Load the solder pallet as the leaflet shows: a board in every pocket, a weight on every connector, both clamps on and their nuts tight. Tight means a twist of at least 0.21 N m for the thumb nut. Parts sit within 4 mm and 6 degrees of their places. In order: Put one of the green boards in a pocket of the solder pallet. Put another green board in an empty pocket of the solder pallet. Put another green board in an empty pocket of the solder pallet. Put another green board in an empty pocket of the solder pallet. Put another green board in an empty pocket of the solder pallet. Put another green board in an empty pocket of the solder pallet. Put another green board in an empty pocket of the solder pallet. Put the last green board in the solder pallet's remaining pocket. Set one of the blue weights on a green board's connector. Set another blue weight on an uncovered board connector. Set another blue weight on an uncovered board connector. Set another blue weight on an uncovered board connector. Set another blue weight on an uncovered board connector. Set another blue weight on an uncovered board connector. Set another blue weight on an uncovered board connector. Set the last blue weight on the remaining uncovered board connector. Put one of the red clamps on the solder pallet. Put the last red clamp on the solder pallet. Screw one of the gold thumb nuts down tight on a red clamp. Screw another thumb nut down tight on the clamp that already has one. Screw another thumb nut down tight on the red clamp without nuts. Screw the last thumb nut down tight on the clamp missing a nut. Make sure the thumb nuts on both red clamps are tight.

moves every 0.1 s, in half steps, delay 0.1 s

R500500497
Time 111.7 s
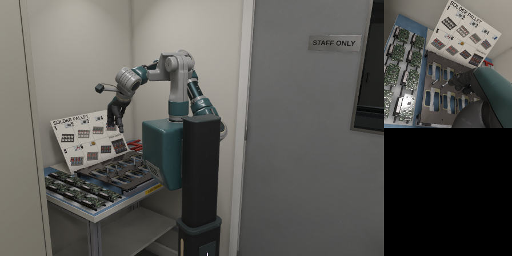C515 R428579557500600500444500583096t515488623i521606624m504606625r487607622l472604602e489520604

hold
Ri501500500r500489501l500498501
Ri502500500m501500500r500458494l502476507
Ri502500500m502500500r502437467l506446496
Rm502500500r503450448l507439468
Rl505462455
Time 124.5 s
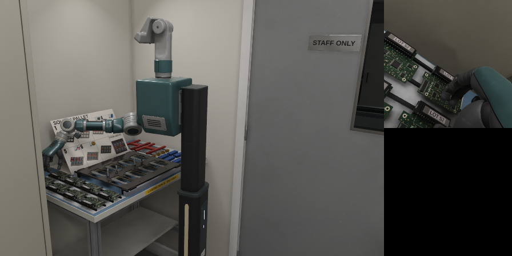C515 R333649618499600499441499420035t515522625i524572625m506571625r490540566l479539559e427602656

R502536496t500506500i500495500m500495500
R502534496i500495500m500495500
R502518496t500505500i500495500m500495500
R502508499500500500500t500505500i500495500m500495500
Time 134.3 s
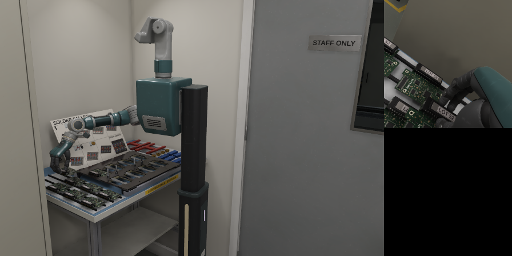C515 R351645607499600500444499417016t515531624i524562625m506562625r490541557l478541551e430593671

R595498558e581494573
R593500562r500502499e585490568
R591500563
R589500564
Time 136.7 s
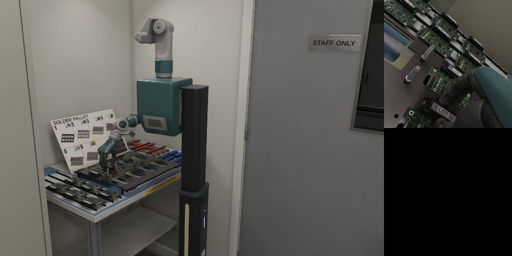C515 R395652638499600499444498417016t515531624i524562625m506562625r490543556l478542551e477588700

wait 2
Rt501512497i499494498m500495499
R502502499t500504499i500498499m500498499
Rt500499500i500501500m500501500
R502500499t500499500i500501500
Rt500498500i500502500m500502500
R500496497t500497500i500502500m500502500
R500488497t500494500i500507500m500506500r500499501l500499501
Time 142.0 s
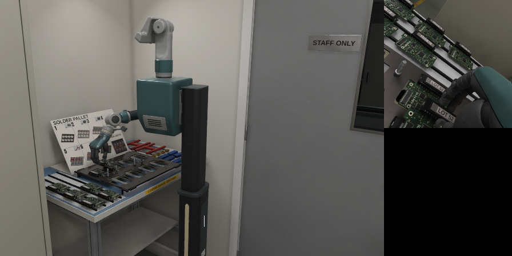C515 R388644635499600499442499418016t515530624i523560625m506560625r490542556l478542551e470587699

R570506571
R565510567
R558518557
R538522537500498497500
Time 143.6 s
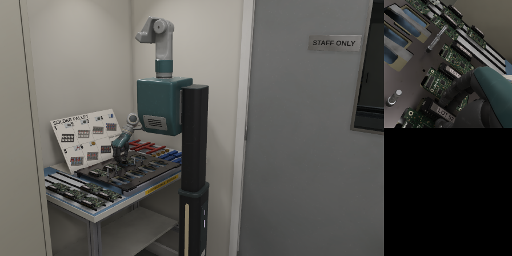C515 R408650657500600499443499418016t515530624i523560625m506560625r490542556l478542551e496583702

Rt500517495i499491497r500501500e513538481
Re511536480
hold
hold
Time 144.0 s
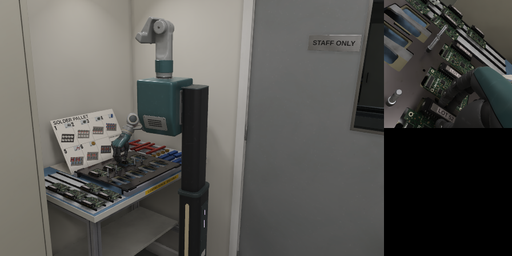C515 R408650657499600499443499418016t514530624i524560625m506560626r490543556l478542551e498591699

hold
R499506496501500502500
R501512494501502504500
R501514494
R502510496
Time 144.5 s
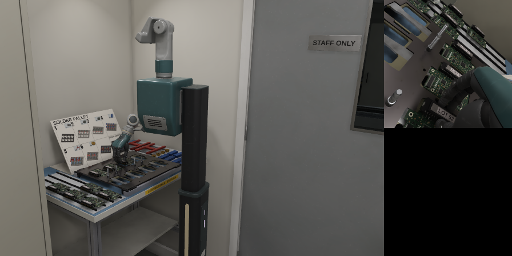C515 R408651657498600499443499418016t514530624i524560625m506561626r490543556l478542551e499592698

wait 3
R500500497t500508498i500496499m500495498
R500502497t500499500i500499500m500499500
Ri500501500m500501500
R502500499t500499500i500502500m500502500
R502498499t500499500i500503500m500503500
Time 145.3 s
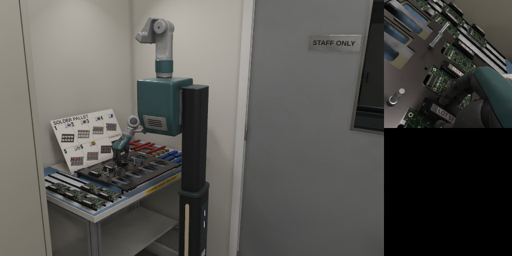C515 R408653656498600499442498418018t514527624i524561626m506561626r490543556l478542551e499592698

R500496497t500498500i500503500m500503500
R500488497t500492500i500509500m500509500r500498503l500499503
R498480494t501494500r500497504
R487474482t501497500r500498506l501498506
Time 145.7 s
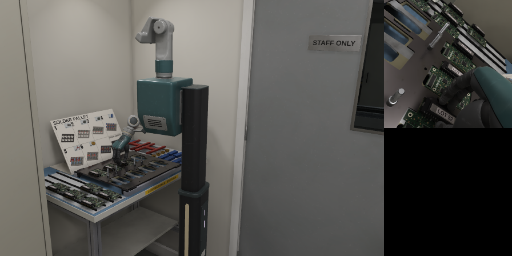C515 R408652657498600499442498418026t514525624i524566626m506566626r490542557l478541552e499592698

R474472467
R456478445l500500503
R442488428500498500500r500500502l500500502
R433496420r500500502l500500502
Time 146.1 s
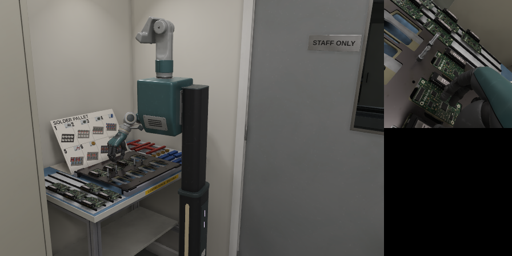C515 R403647650498600499443498418035t515521624i524572626m506572626r490540563l479540557e493595697

R432498418r500500502
R434498417500500500500r500500502
R434498417
R434498417500498500500
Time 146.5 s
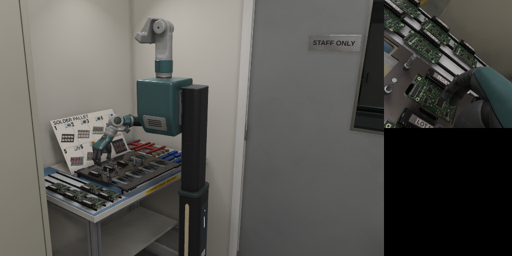C515 R388646633499600499443499418035t515522624i524572626m506572626r490540565l478539559e475606688

R432498418
R432498418
R432498418
R435498419500498500500
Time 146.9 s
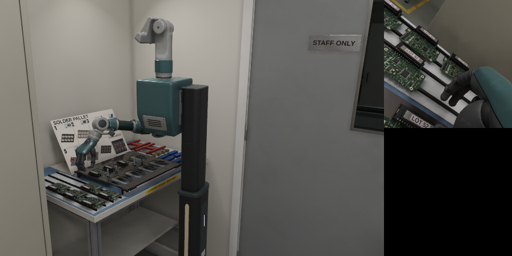C515 R373646615499600499444499417035t515522624i524572626m506572626r490540566l478540559e456611676

R435498419
R433500420
R433500420
R439508423
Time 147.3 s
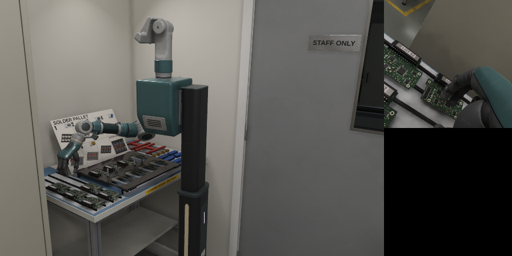C515 R359646598500600499445499416035t515522624i524572626m506572626r490540566l478540559e439610662

R446514430501498502500
R464520452
R481520477
R494514492
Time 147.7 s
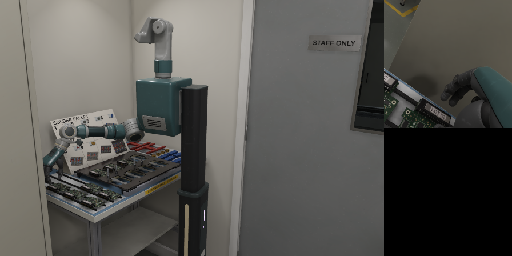C515 R347648584500600500446500416035t515522624i524572626m506572626r490540566l478540559e428608648

hold
hold
hold
hold
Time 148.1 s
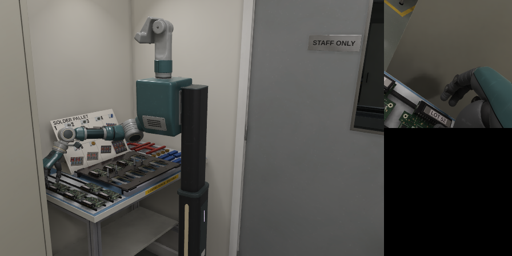C515 R346650583500600500446500416035t515522624i524572626m506572626r490540566l478540559e428608646

hold
Re507512483
Re515526465
Re518530456
Re515528452
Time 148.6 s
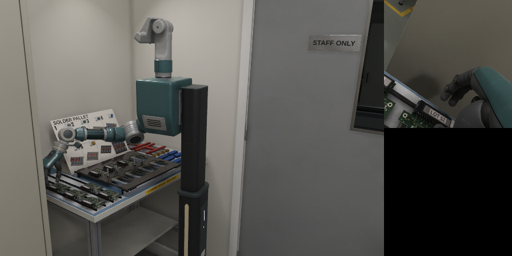C515 R346650583500600499446499416035t515522624i524572626m506572626r490540566l478540559e430611643

R502498499e514524451
Re512518455
hold
hold
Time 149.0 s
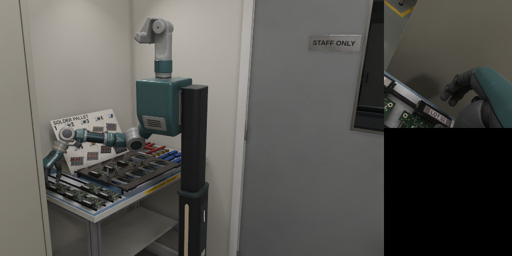C515 R346650583500600499446499416035t515522624i524572626m506572626r490540566l478540559e433616633

hold
R502516499t500504500i500495500m501495499e499498508
R503530498t500505500i500494500m501494499e499496516
R503528500500502500500i500494500m500494500e498496518
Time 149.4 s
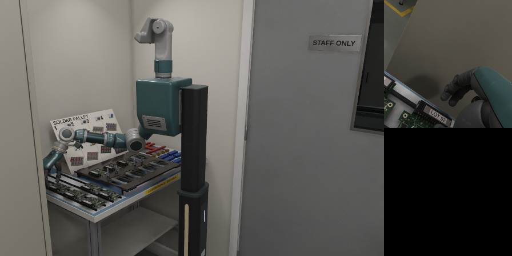C515 R346651583500600499446499416033t515522624i524571626m506571626r490540566l478540559e433616633

R502516499t500504500i500494500m500495500e498496514
R502508499t500504500i500494500m500495500
Rt500504500i500494500m500495500
Rt500501500m500495500
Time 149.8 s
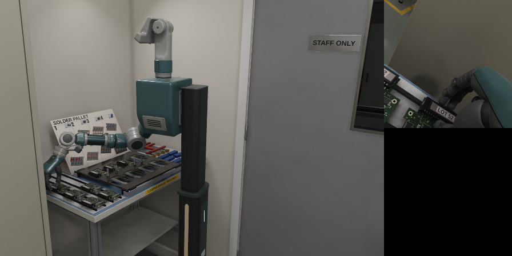C515 R346656583500600499445499416020t515528624i524563626m506563625r490540566l478540559e433616636

Rt500503499i499497499m500499499
Rt501510497i499495498m500497498r500500498l501500499
Rt501517495i498493497m499495497r500500497l501500497
Rt502518495i499492497m499493497
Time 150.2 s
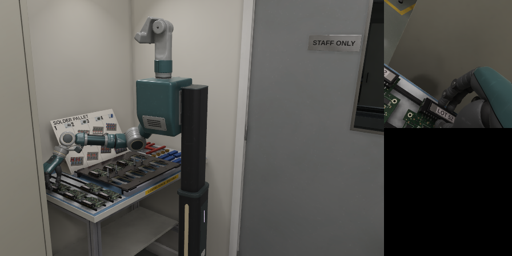C515 R346656583500600499445499416017t515529624i524560626m507561625r490540565l479540559e433616636

R502498499i499491497r500500497l500500497
R502488499r500500497
R503478500m500492497l500500498e491488519
R508464511i498491497r500500497l501501498e488480542
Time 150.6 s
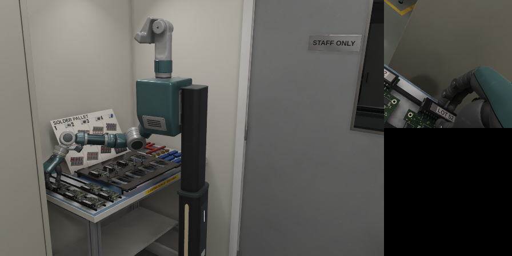C515 R346654583500600499445499416016t515530624i524560625m506561625r490540561l479540555e433616636

R515456528e497484551
R526458555r500501497l500501498e516496557
R538470578e533504565
R546482593
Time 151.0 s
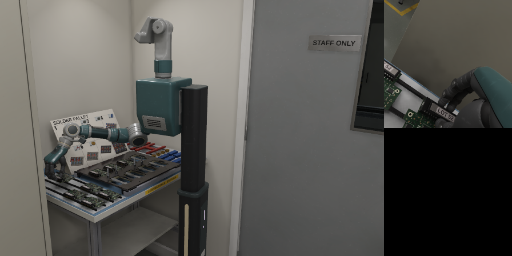C515 R350646592499600499445499416016t515530624i524560625m506561625r491541558l479541553e434614647

R548492596499500498500r499501499l500501499
R549496597e558512554
R549496597
R554498594r500501499l500500499
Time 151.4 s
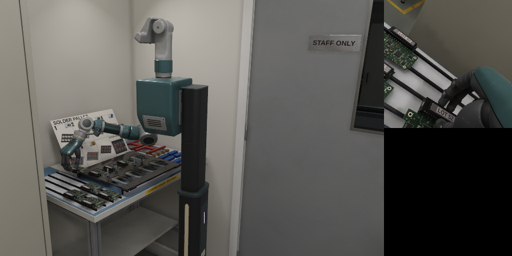C515 R361644613499600499445498416016t515530624i524560625m506561625r490542557l478542552e446616661

R557496592
R562496588502502499500
R566496586
R569498581
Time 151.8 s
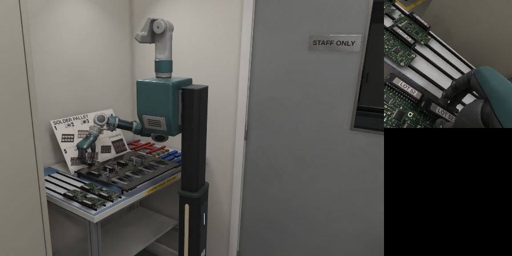C515 R373644634499600499444499417016t515530624i524560625m506561625r490542556l478542551e460615673

R574498577
R579496574
R582496572
R585496568e591472531
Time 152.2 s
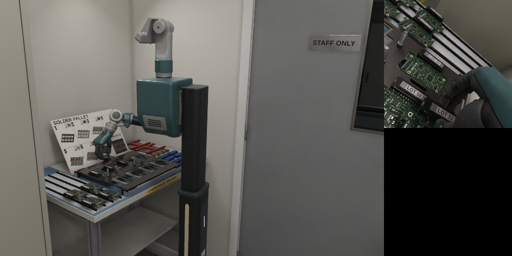C515 R389643651499600499444499417016t515530624i524560625m506561625r490542556l478542551e478611684

R588496565499502498500
R588498563
R588502563
R582514557
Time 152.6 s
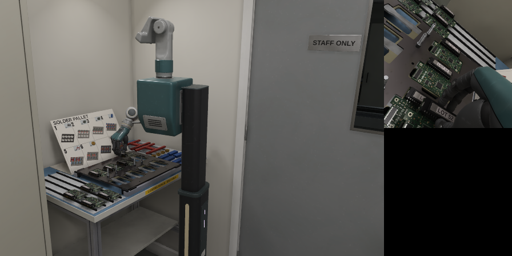C515 R408643666499600498443498418016t515530624i524560625m506561625r490542556l478542551e499603690

R570524551
R545530532
R522528514
R508518501
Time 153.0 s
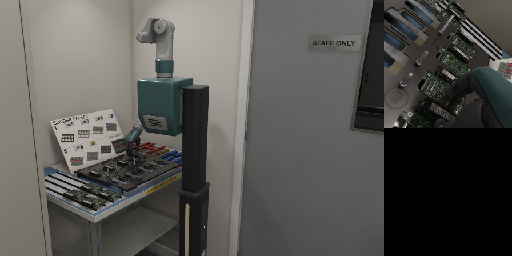C515 R421648676499600498443498418016t515530624i524560625m506561625r490542556l478542551e513595692

hold
hold
hold
R498506497501502502500
R497512495501504502500
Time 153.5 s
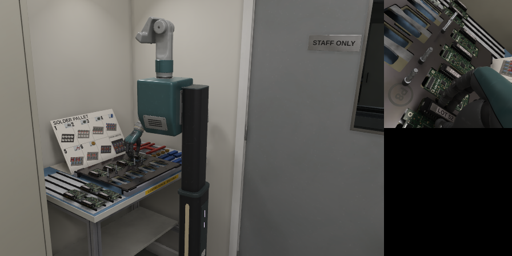C515 R421650676499600499443498418016t515530624i524560625m506561625r490542556l478542551e514595692

R499512496
R500510497
hold
hold
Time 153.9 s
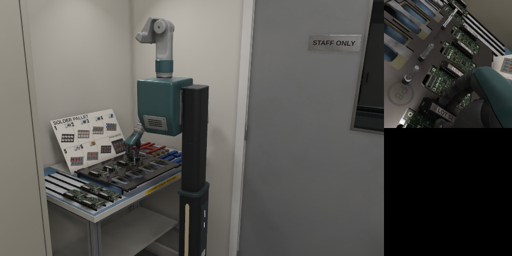C515 R421653676499600499442498419016t515530624i524560625m506561625r490542556l478542551e514596691

hold
R500500497t501509498i499495499m500496499
Rt500501500i500499500m500499500
Rt500499500i500501500m500501500
Rt500499500i500502500m500502500
Rt500498500i500502500m500502500
R502496499t500498500i500503500m500503500
R502490499t500492500i500509500m500508500r500500503l500499503
R500482497t500493500m500508500r500499504
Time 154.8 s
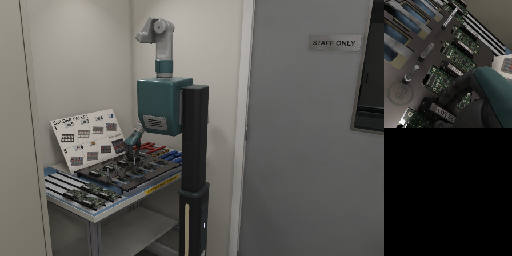C515 R421653676499600499442498419022t515527624i524563626m507564625r490542556l478542551e514596691

R502468496t500497500r500498507l501498506
R500452497
R500440497r500500504l500500503
R499438496r500500502l500500502
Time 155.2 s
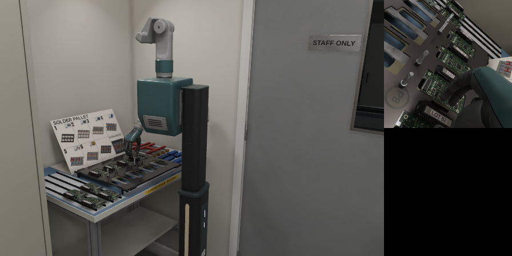C515 R421646676499600499442498419035t515521624i524571626m507572625r490540563l479539557e514593693

R500450497r500500502l500500502
R500468497
R500484497r500500501
hold
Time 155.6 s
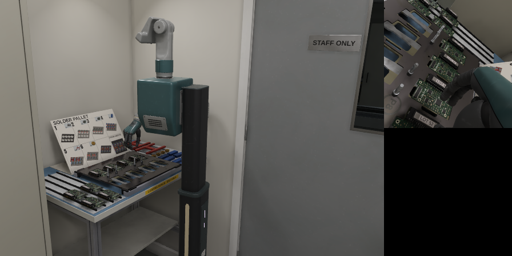C515 R421636676498600499442498419035t515522624i524571626m507572625r490540565l478540559e515588696

hold
hold
B496502497
B486506490
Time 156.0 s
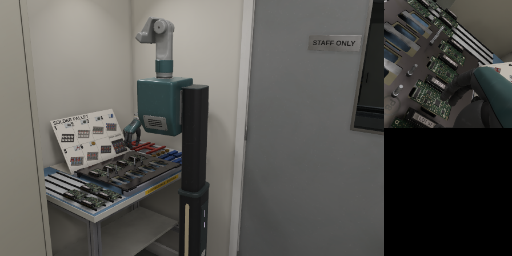C515 R421635676499600499442498419035t515522624i524571626m507572625r490540566l478540559e514588696

B472512480
R507496493 B459517471
B450521465
B447523463
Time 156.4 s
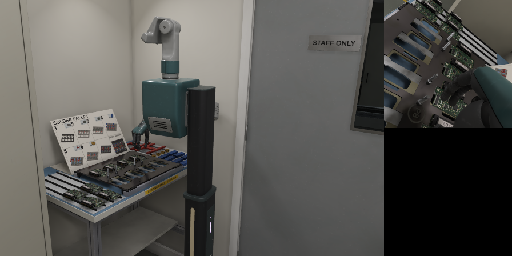C515 R437635669499600499436498423035t515522624i524571626m507572625r490540566l478540559e529588686

B450522465
B458519470
B470513478
B484507488
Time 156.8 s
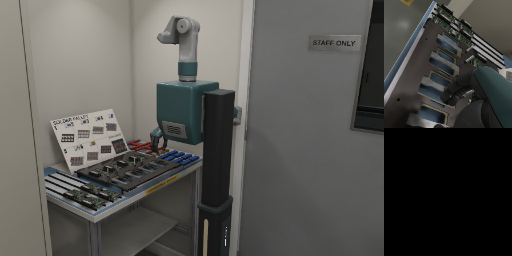C515 R462635656498600499429498430035t515522624i524571626m507572625r490540566l478540559e555588663

hold
hold
hold
hold
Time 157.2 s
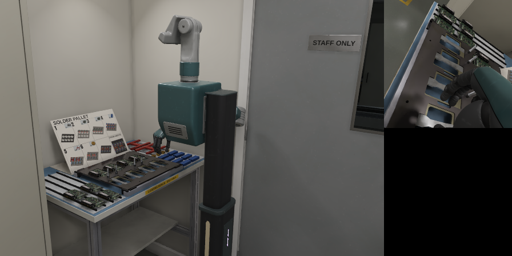C515 R464636656498600499428498431035t515522624i524571626m507572625r490540566l478540559e559589658

hold
hold
hold
hold
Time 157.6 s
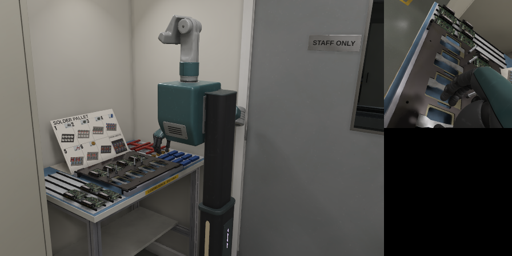C515 R464635655498600499428498430035t515522624i524571626m507572625r490540566l478540559e559588658

hold
hold
R492492489
R479488478
R458494461500498500500
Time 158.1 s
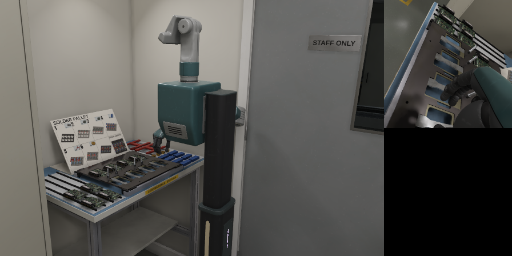C515 R463635655498600499428498430035t515522624i524571626m507572625r490540566l478540559e559589658

R436502445
R424508434500496500500
R420512429500494500500
R420514429
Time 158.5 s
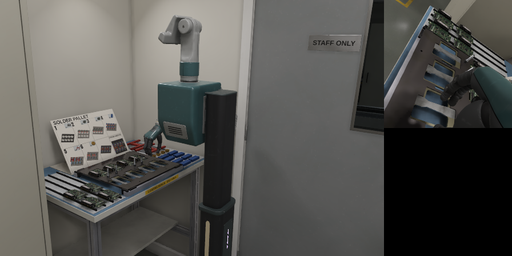C515 R451635644499600499430498429035t515522624i524571626m507572625r490540566l478540559e547598658

R422514428501496502500
R422514428501494502500
R420514429500494500500
R419514427500496500500
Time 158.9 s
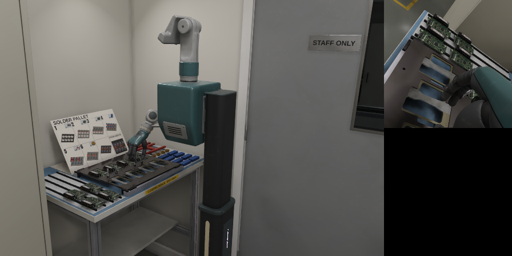C515 R433638629499600499433499426035t515522624i524571626m507572625r490540566l478540559e527609655

R419514427501496502500
R422516428501494502500
R423516429
R420514429500496503500
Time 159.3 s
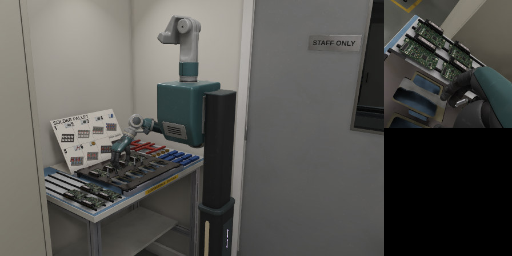C515 R416642614500600499436499423035t515522624i524571626m507572625r490540566l478540559e507615648

R420514429500494503500
R420514429500494500500
R422516431500496500500
R425518433501496502500
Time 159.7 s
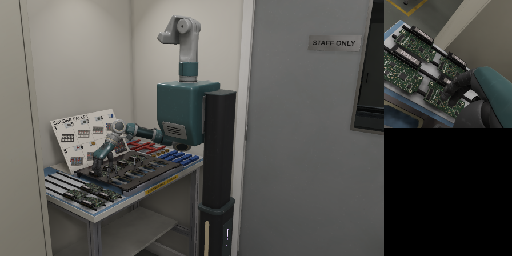C515 R398645599500600499439499421035t515522624i524571626m507572625r490540566l478540559e489616638

R435520439
R453518455
R473516475
R490510490
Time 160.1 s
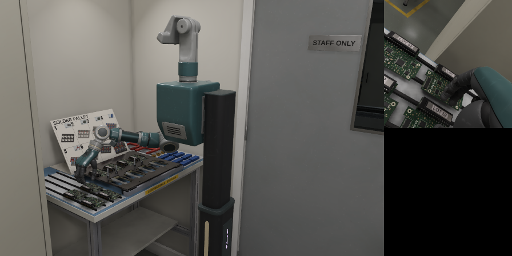C515 R384649586500600499440500420035t515522624i524571626m507572625r490540566l478540559e475614628

hold
hold
R502500499
hold
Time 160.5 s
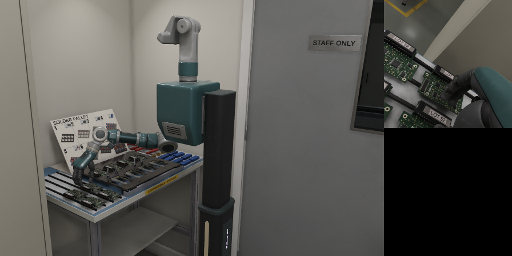C515 R383650585500600499440499420035t515522624i524571626m507572625r490540566l478540559e474614627

hold
R502502499
hold
R502500499
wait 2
R500514497500498500500t500505500i500493500m500495500
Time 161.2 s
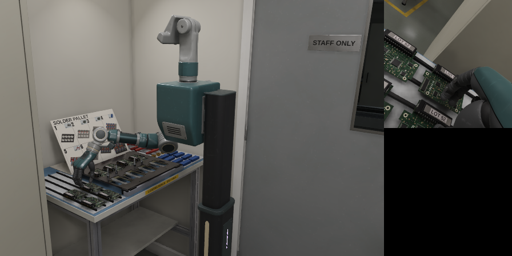C515 R383651585500600499440499420035t515522624i524571626m507572625r490540566l478540559e474614627

R502528496
R502526496t500505500i500493500m500495500
R502514499t500504500i500493500m500495500
Rt500504500i500493500m500495500
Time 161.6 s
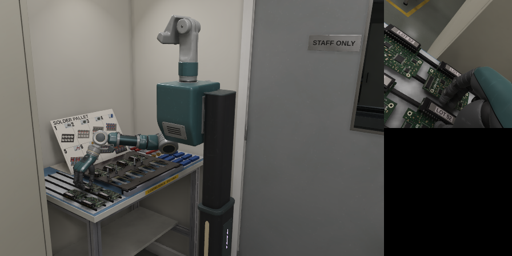C515 R383655585500600499441499419024t515526624i524565626m507567625r490540566l478540559e475615626

R500502497t500504500i499493499m500495500
Rt500499500i499498499m500495500
Rm500494500
R502500499t500505499i499496499m500499499
